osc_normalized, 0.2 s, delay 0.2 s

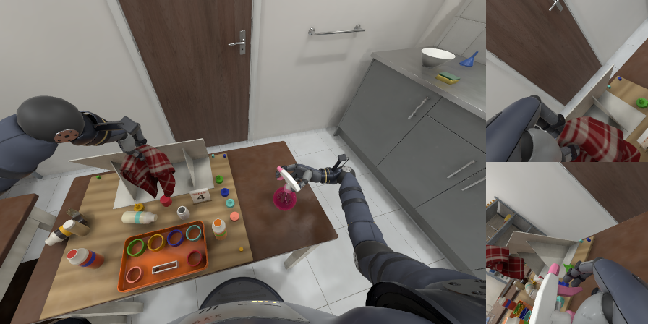R 482 -204 135, -46 88 -10, 88 45 -12, 73, tips 15 4 124, 24 91 125, 6 92 125, -10 41 66, -22 39 59. L 486 248 332, 0 0 -100, -100 10 0, 0, tips 17 -37 124, 23 -52 126, 4 -49 126, -13 -47 122, -27 -49 110. Base. Camera 127 -7 701, 63 -6 -77, -9 -100 0

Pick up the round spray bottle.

[0.000, 0.000, 0.000, 0.000, 0.000, 0.000, -0.29, -0.003, 0.002, 0.000, 0.000, -0.021, 0.000, 0.000, 0.000, 0.000, 0.000, 0.000, 0.000, 0.000, 0.000, 0.000, 0.000, 0.000, 0.000, 0.000, 0.000, 0.000, 1.00, 0.000, 0.000, 0.000, 0.000, 0.000, 0.000, 0.000, 0.000, 0.000, 0.000, 0.000, 0.000, 0.000, 0.000, 0.000, 0.000, 0.000, 0.000]
